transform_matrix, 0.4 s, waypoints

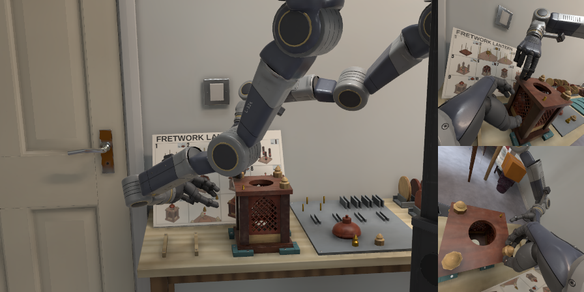R 540 52 188, 0 0 -100, -43 90 0, 21, tips 15 27 125, 24 63 126, 6 64 126, -10 40 66, -21 39 60. L 502 166 144, -35 -80 -49, -84 51 -22, 51, tips 15 -14 125, 24 -80 126, 6 -80 126, -10 -40 66, -21 -39 59. Base. Camera -661 887 581, 82 -53 -21, -54 -84 -3
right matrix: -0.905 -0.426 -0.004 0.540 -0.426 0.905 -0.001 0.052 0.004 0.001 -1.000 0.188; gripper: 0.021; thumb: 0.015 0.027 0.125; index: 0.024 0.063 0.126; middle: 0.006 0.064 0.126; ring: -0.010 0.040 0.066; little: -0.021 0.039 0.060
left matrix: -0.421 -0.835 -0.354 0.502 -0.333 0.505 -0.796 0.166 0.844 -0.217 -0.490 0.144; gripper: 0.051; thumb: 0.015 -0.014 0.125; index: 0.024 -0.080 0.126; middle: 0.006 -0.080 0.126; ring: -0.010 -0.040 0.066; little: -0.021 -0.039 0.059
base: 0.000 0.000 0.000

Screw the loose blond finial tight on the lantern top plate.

right matrix: -0.998 -0.069 0.002 0.540 -0.069 0.998 -0.003 0.051 -0.002 -0.003 -1.000 0.187; gripper: 0.004; thumb: 0.017 0.044 0.120; index: 0.022 0.057 0.124; middle: 0.006 0.055 0.122; ring: -0.010 0.040 0.063; little: -0.020 0.039 0.057
left matrix: -0.420 -0.835 -0.354 0.502 -0.333 0.505 -0.796 0.166 0.844 -0.217 -0.491 0.144
